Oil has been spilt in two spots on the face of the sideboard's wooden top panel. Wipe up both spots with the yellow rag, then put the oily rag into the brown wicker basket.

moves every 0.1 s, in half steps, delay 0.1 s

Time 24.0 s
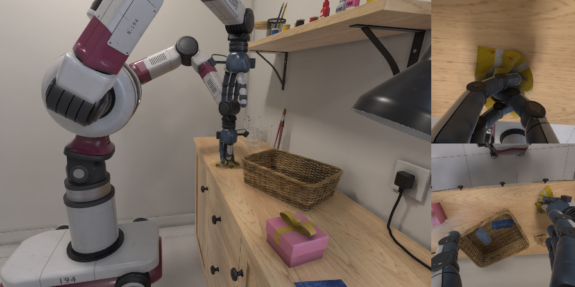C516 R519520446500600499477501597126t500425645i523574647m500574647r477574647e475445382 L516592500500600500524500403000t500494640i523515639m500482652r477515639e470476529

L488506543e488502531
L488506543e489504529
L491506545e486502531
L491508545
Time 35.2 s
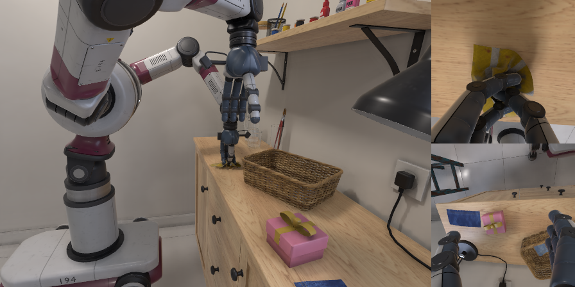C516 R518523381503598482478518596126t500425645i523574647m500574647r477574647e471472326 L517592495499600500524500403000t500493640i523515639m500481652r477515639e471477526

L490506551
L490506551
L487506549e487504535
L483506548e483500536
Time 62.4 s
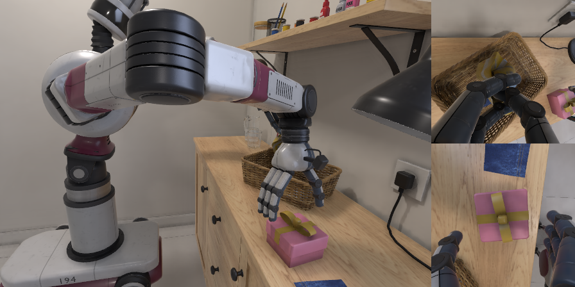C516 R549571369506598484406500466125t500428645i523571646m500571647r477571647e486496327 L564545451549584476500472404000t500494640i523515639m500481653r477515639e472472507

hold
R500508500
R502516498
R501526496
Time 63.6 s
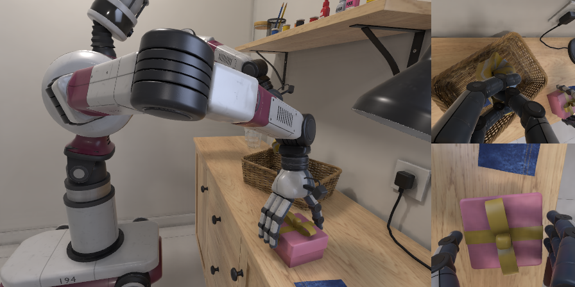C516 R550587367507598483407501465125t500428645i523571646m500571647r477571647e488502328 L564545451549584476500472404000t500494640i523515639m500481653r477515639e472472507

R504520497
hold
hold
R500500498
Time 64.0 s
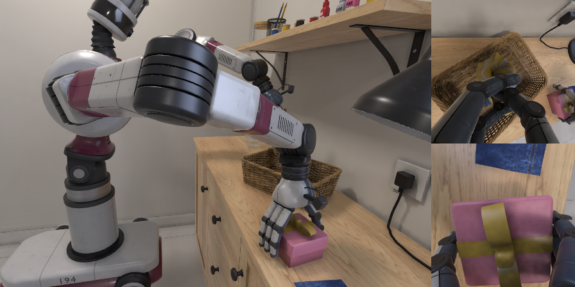C516 R551591366507598484407501464125t500428645i523571646m500571647r477571647e489503329 L564545451549584476500472404000t500493640i523515639m500481653r477515639e472472507

hold
hold
hold
Rt500501500i500498500r500499500
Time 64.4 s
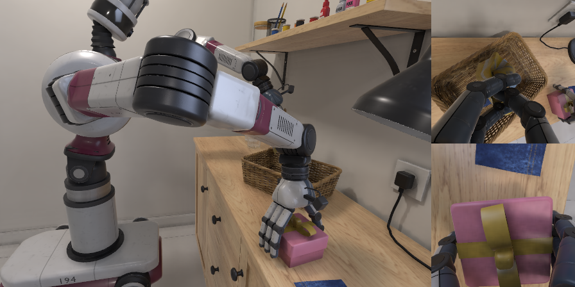C516 R551591366507598484407501464125t500428645i523571646m500571647r477571647e489503328 L564545451549584476500472404000t500493640i523515639m500481653r477515639e472472507

Rt500505500i500494500m500496499r500495500
hold
Rt500504500i500495500m500496500r500495500
Rt500503500i500495500m500495500r500495500
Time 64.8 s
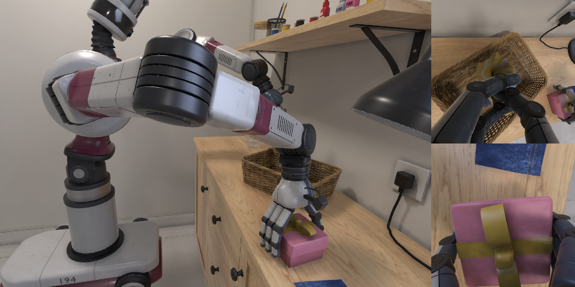C516 R551591366507598484407501464117t500432645i523566647m500567647r477567647e489503328 L564545451549584476500472404000t500493640i523515639m500481653r477515639e472472507

Ri500495500m500495500r500495500
Rt500502500i500495500m500495500r500496500
Rt500503500i500495500m500495500r500496500
Rt500503500i500495500m500495500r500495500
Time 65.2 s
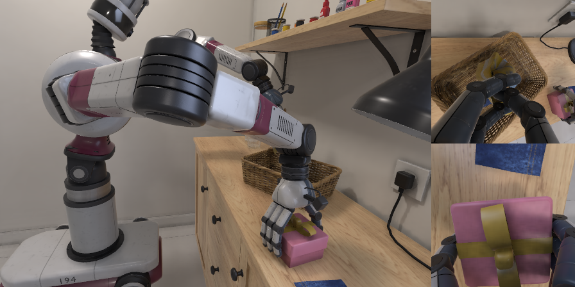C516 R551591366507598484407501464109t500435645i523560646m500562647r477561647e489503328 L564545451549584476500472404000t500493639i523515639m500481653r477515639e472472507

Rt500504500i500495500m500495500r500495500
Rt500504500i500494500m500495500r500495500
Rt500504499i500494500m500495500r500495500
Rt500504499i500500501m500495500r500495500
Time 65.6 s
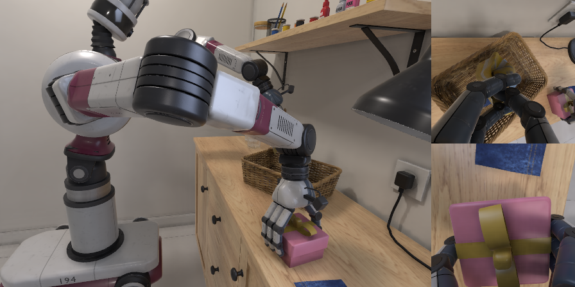C516 R551591366507598484407501464098t500440645i523553646m500555647r477555647e489503328 L564545451549584476500472404000t500493640i523515639m500481653r477515639e472472507

Rt500500499i500502500m500495500r500495500
Rt500498500m500495500r500495500
Rt500500501m500499500r500499500
Rt500508501i500498500m500499500r500499500
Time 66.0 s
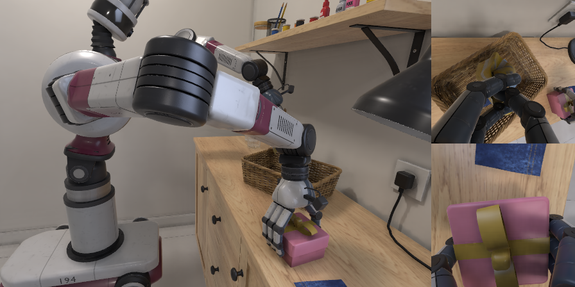C516 R551591366507598484407501464094t500439645i523554646m500550646r477550647e489503328 L564545451549584476500472404000t500493640i523515639m500481653r477515639e472472507

Rt500513501i500495500m500498500r500498500
Rt500515501i500494501m500495501r500495501
Rt500512501i500494501m500493501r500494501
Rt500511500i500492500m500490500r500491500
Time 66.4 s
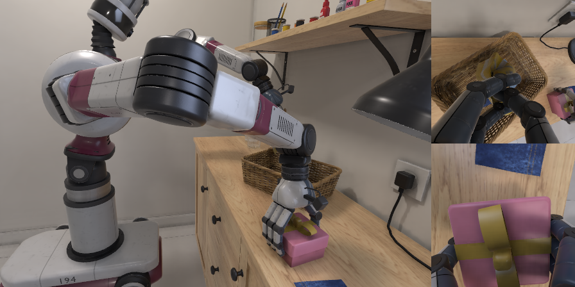C516 R551591366507598484407501464090t500444645i523553646m500552646r477551647e489503328 L564545451549584476500472404000t500492639i523515639m500481653r477515639e472472507

Ri500492500
hold
hold
R500498500
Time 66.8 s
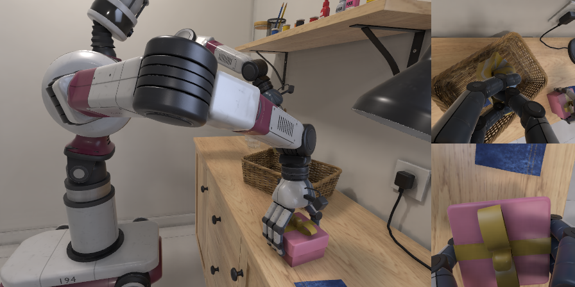C516 R551591366507598484407501464088t500444644i523552646m500550646r477550647e489503328 L564545451549584476500472404000t500493640i523515639m500481653r477515639e472472507

R500492500
R500488500
R498490500
hold
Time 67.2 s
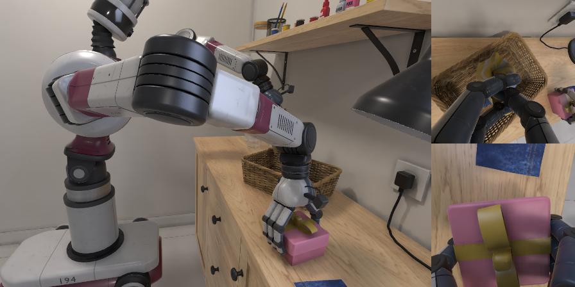C516 R551590366507598484407501464089t500444644i523552646m500550646r477550647e489503328 L564545451549584476500472404000t500493640i523515639m500481653r477515639e472472507

hold
hold
hold
R500492500
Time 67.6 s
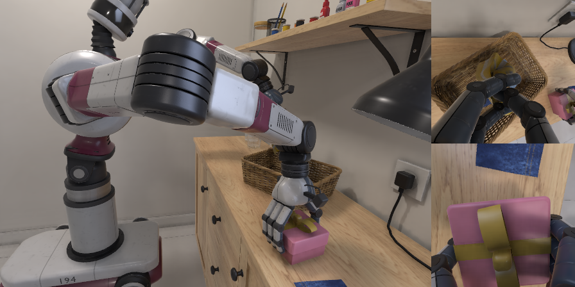C516 R551590366507598484407501464089t500444644i523552646m500550646r477550647e489503328 L564545451549584476500472404000t500493639i523515639m500481653r477515639e472472507

R502486502
R502478502
R500470500
R500464500e493496493
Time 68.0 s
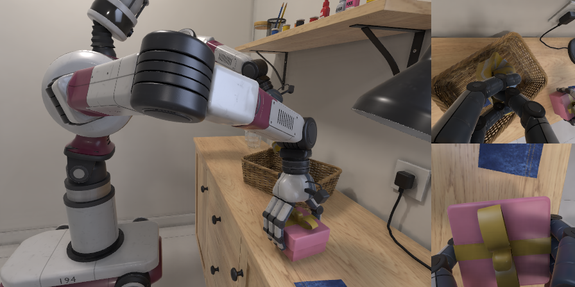C516 R551587366507598484407501464089t500444644i523552646m500550646r477550647e488502328 L564545451549584476500472404000t500493640i523515639m500481653r477515639e472472507

R502462500
R500464498
R500468500
R500476500
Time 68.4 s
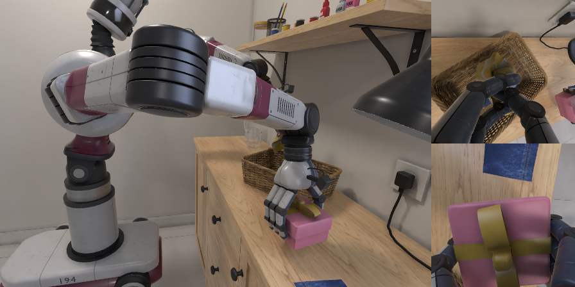C516 R551579366507598484407501464089t500444644i523552646m500550646r477550647e487500327 L564545451549584476500472404000t500493640i523515639m500481653r477515639e472472507

R500484500
R500490500
hold
hold
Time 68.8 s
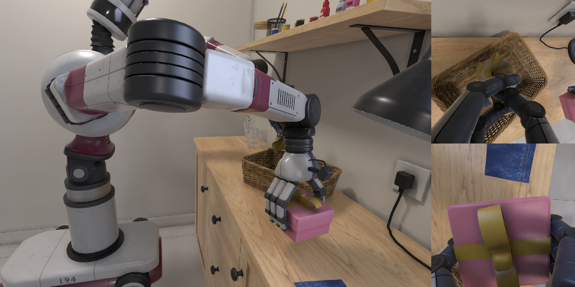C516 R551576366507598484407501464089t500444644i523552646m500550646r477550647e486499326 L564545451549584476500472404000t500493639i523515639m500481653r477515639e472472507

hold
R498506500
R498512500
R500520500
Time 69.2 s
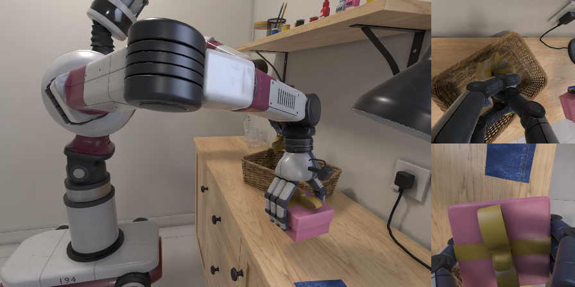C516 R551576366507598484407501464089t500444644i523552646m500550646r477550647e486499326 L564545451549584476500472404000t500493640i523515639m500481653r477515639e472472507

R500524500
R500530500
R500532498
R500532498
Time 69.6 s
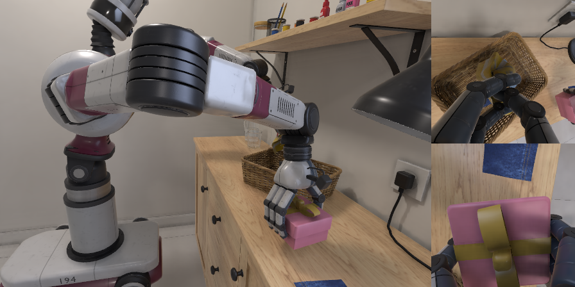C516 R551581366507598484407501464089t500444644i523552646m500550646r477550647e487501327 L564545451549584476500472404000t500493639i523515639m500481653r477515639e472472507

R500532500
R498532500
R500528500
R500520500
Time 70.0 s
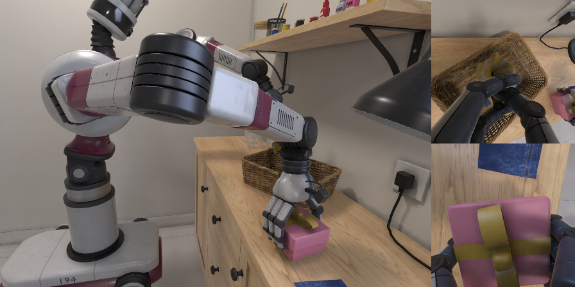C516 R551588366507598484407501464089t500444644i523552646m500550646r477550647e488503328 L564545451549584476500472404000t500493640i523515639m500481653r477515639e472472507

R498514500
hold
hold
Rt500513501i500494500m500493500r500494500
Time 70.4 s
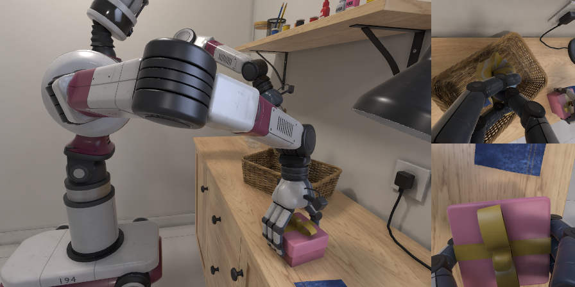C516 R551592366507598484407501464089t500444644i523552646m500550646r477549647e489504328 L564545451549584476500472404000t500493640i523515639m500481653r477515639e472472507

hold
R500502500t500509501i500496500m500495500r500495500
Rt500503500i500498500m500498500r500498500
Rt500499500i500501500m500501500r500501500
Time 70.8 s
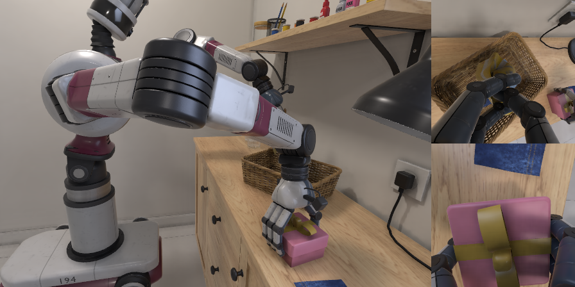C516 R551592366507598484407501464089t500444644i523552646m500551646r477550646e489504328 L564545451549584476500472404000t500492639i523515639m500481653r477515639e472472507

R500500500t500498500i500502500m500502500r500502500
Rt500497500i500503500m500503500r500503500
Rt500496500i500504500m500504500r500504500
Rt500491500i500511500m500513500r500513500
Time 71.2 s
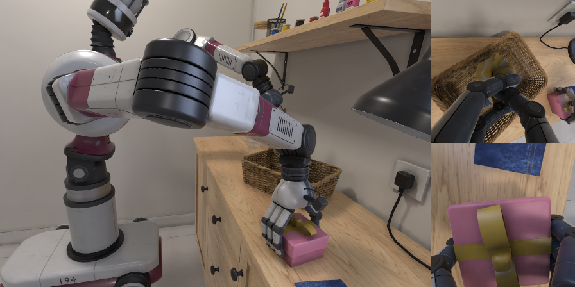C516 R551592366507598484407501464094t500441644i523554646m500553646r477552646e489504328 L564545451549584476500472404000t500493640i523515639m500481653r477515639e472472507

Rt500488500i500512500m500513500r500513500
Rt500493501i500509500m500510500r500511500
Rr500505500
hold
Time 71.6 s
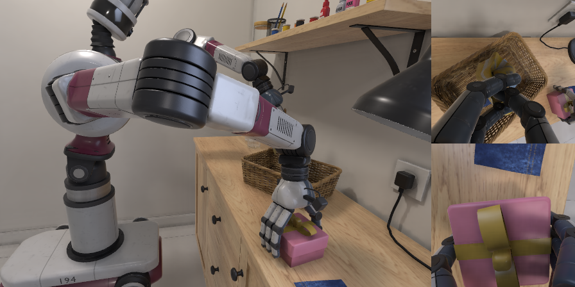C516 R551592366507598484407501464117t500431644i523566646m500566646r477566647e489504328 L564545451549584476500472404000t500493640i523515639m500481653r477515639e472472507

hold
hold
hold
hold
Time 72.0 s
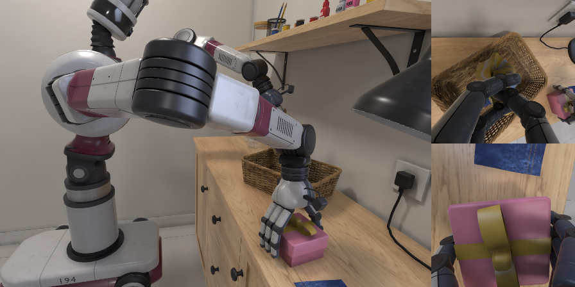C516 R551592366507598484407501464119t500431645i523568646m500567646r477568647e489504328 L564545451549584476500472404000t500492639i523515639m500481653r477515639e472472507

hold
hold
R500492502 L502506498
R499480504 L505514495
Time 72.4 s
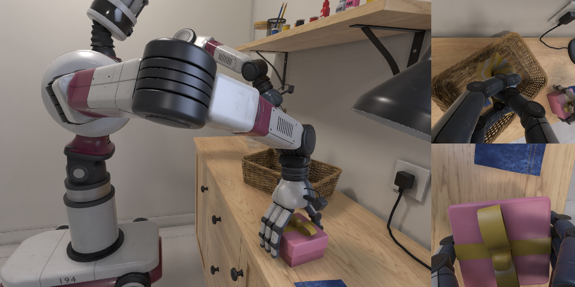C516 R551592366507598484407501464119t500431645i523568646m500567646r477568647e489504328 L564545451549584476500472404000t500493640i523515639m500481653r477515639e472472507

R497468507 L509524492
R497458507 L512532489
R498448509 L514538487
R498442511 L512542487
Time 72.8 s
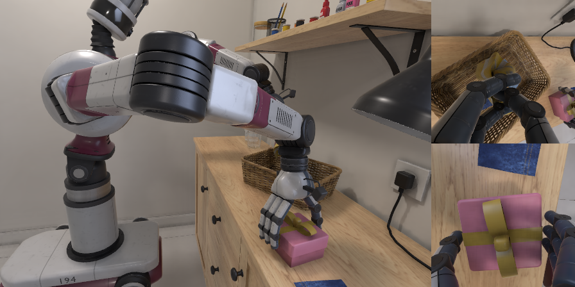C516 R550584367507598484407501464119t500431645i523568646m500567646r477568647e488501327 L566551449548584476500472404000t500493640i523515639m500481653r477515639e475477504

R498438511 L511544492
R498436511 L509544492
R492438510 L509542492
R487442509 L509544494
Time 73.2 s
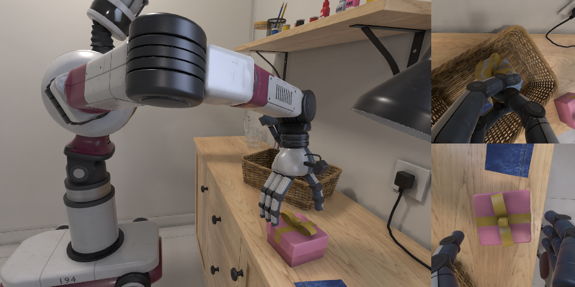C516 R550572369507598484407501464119t500431645i523568646m500567646r477568647e486497327 L568559447548584476500472404000t500493639i523515639m500481653r477515639e477482502

R477446509 L507546495e513534493
R469452506 L505546495
R462462502 L505546497
R459472500 L505544497
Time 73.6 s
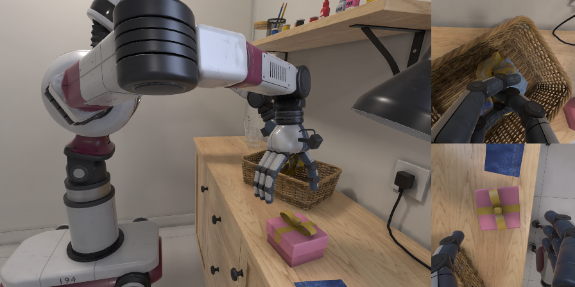C516 R545561371508598484407501464119t500431645i523568646m500567646r477568647e483493325 L569569446548584476500472404000t500493640i523515639m500481653r477515639e479488500

R459480498 L504542497
R461486498 L502538500
R469490496 L500528500
R479494498 L500520500
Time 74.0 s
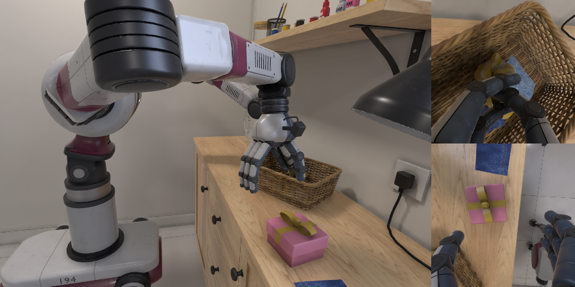C516 R536556370508598484407501464119t500431645i523568646m500567646r477568647e478492321 L570578446548584476500472404000t500493639i523515639m500481653r477515639e481494498

R489498498 L500512500
L500504500
hold
hold
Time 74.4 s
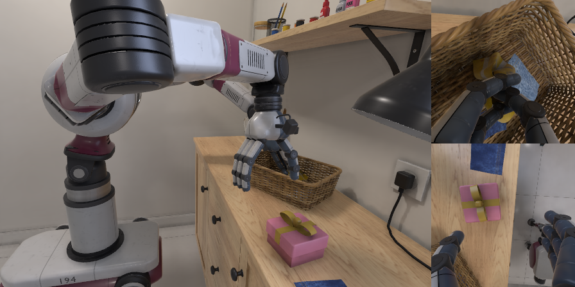C516 R533555370507598484407501464119t500431645i523568646m500567646r477568647e477493319 L570580446549584476500472404000t500493640i523515639m500481653r477515639e481496497

hold
hold
hold
Lt500485489i500499500m500533486r500499500
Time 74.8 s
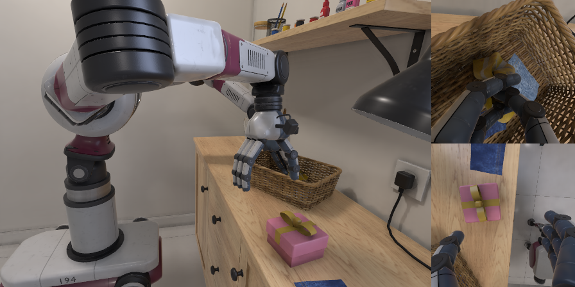C516 R534555370507598484407501464119t500431645i523568646m500567646r477568647e477493319 L570580446549584476500472404000t500493640i523515639m500481653r477515639e481496497

Lt500500498i500486505m500521490r500486505
Lt500526506i500463509m500497495r500463509
Lt500539506i500452507m500485496r500452507
Lt500542505m500484496
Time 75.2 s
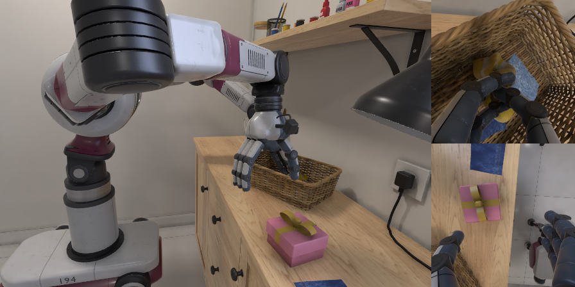C516 R534555370507598484407501464119t500431645i523568646m500567646r477568647e477493319 L570580446549584476500472404000t500497640i523501644m500482651r477501644e481496497

Lt500530501i500478500m500482498r500478500
Lt500516499m500490498
hold
Lm500499500
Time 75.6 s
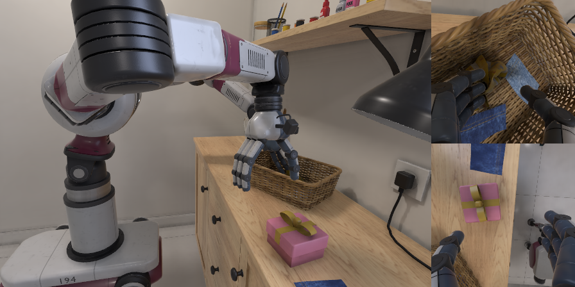C516 R534555370507598484407501464119t500431645i523568646m500567646r477568647e477493319 L570580446549584476500472404056t500537646i523464647m500464647r477464647e481496497

hold
hold
hold
L498486502t500505500i500495500m500495500r500495500
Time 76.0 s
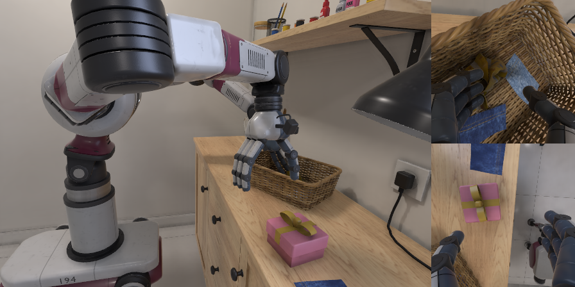C516 R534555370507598484407501464119t500431645i523568646m500567646r477568647e477493319 L570580446549584476500472404059t500539645i523463647m500462647r477463647e481496497

L495468503t500513500i500486500m500487500r500486500
L491448506t500519500i500481500m500481500r500481500
L486434511t500516500e487452525
L479424518
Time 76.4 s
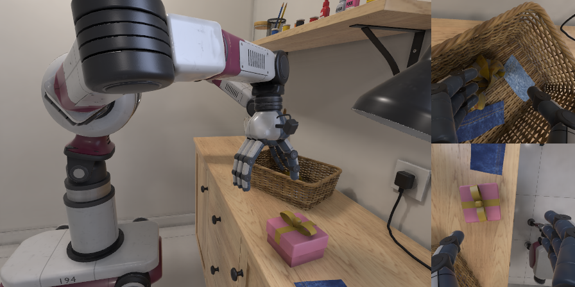C516 R534555370507598484407501464119t500431645i523568646m500567646r477568647e477493319 L569574446549584476500472404080t500549645i523451647m500451647r477451647e480490498

L472422522
L465422527
L460426534
L455432540
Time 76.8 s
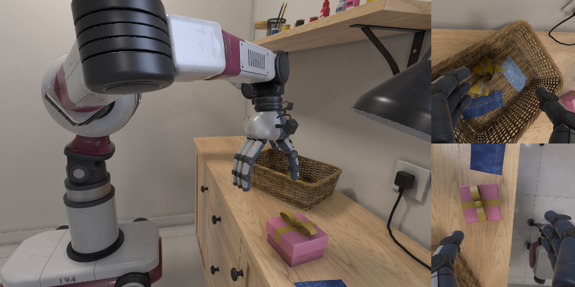C516 R533555370507598484407501464119t500431645i523568646m500567646r477568647e477493319 L562556452549584476500472404097t500558645i523443647m500443647r477443647e472472507

L449440543e458444553
L449450543e456452556
L453462542e458458545
L462472534
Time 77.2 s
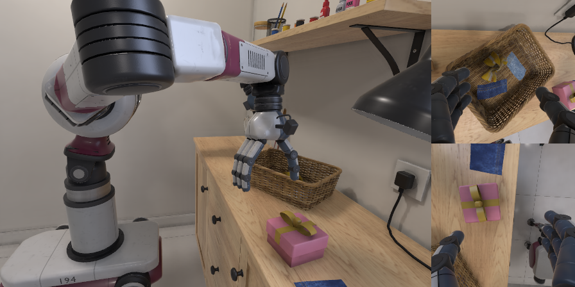C516 R533555370507598484407501464119t500431645i523568646m500567646r477568647e477493319 L553545460549584476500472404098t500559645i523443647m500443647r477443647e465463515

L472482524
R500502500 L487492515
hold
hold
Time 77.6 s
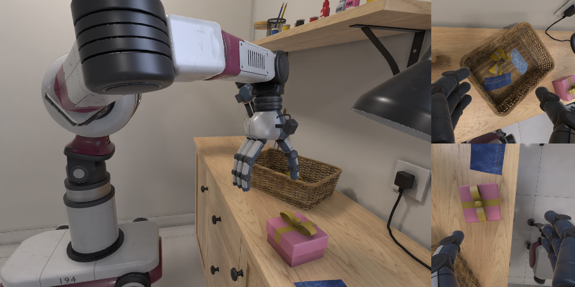C516 R533555370507598484407501464119t500431645i523568646m500567646r477568647e477493319 L547540465549584476500472404098t500559645i523443647m500443647r477443647e459458521

hold
hold
hold
hold
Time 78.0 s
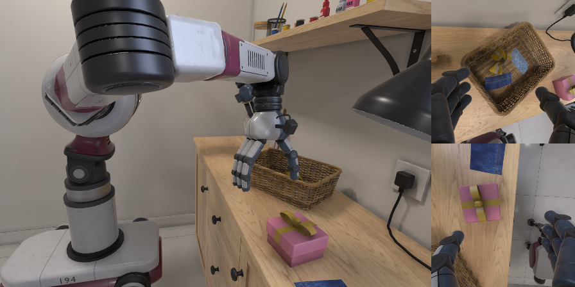C516 R533555370507598484407501464119t500431645i523568646m500567646r477568647e477493319 L547540465549584476500472404098t500559645i523443647m500443647r477443647e459458521

L502502498
hold
L500500500
hold
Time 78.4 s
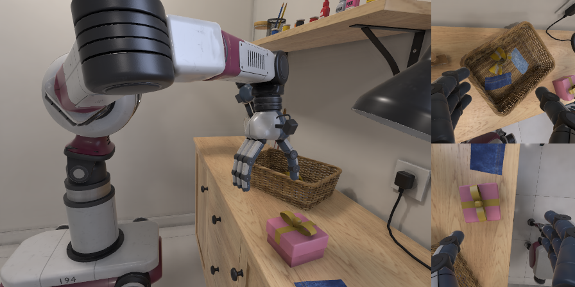C516 R533555370507598484407501464119t500431645i523568646m500567646r477568647e477493319 L547541465549584476500472404098t500559645i523443647m500443647r477443647e459458520

hold
hold
hold
hold
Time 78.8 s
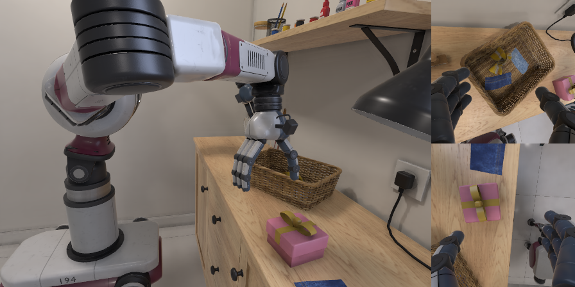C516 R533555370507598484407501464119t500431645i523568646m500567646r477568647e477493319 L547540465549584476500472404098t500559645i523443647m500443647r477443647e459458520

hold
hold
hold
hold
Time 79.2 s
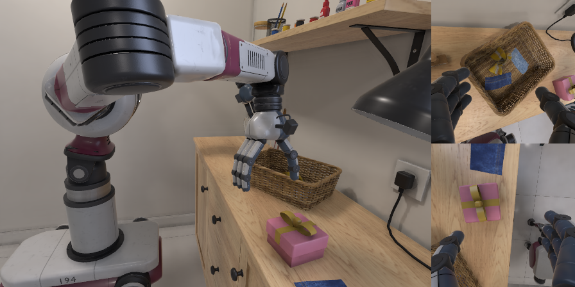C516 R533555370507598484407501464119t500431645i523568646m500567646r477568647e477493319 L547540465549584476500472404098t500559645i523443647m500443647r477443647e459458520

hold
hold
hold
hold
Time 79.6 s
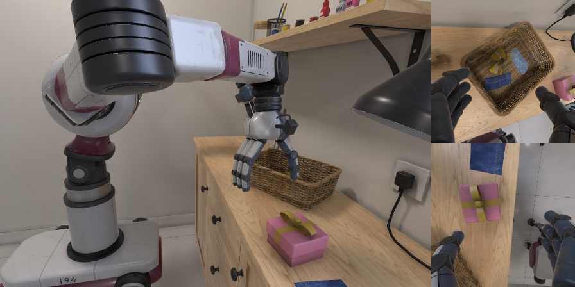C516 R533555370507598484407501464119t500431645i523568646m500567646r477568647e477493319 L547540465549584476500472404098t500559645i523443647m500443647r477443647e459458520

hold
hold
hold
hold
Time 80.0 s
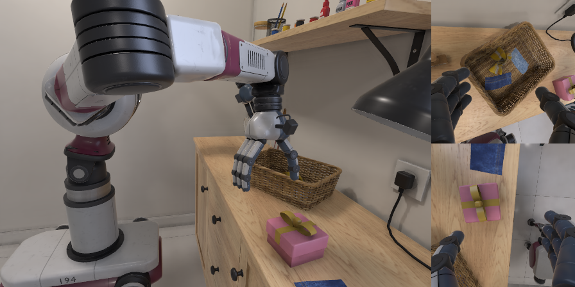C516 R533555370507598484407501464119t500431645i523568646m500567646r477568647e477493319 L547540465549584476500472404098t500559645i523443647m500443647r477443647e459458520

done
